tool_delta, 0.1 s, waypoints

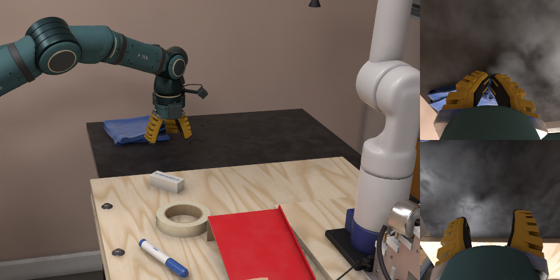R -94 580 1465, 0 100 0, 90 0 43, 67. L -91 609 1620, 0 100 0, -7 0 -100, 3. Camera 629, 1 37 93, 100 -3 0

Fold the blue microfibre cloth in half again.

R500500500500500500499 L501501502500500501502
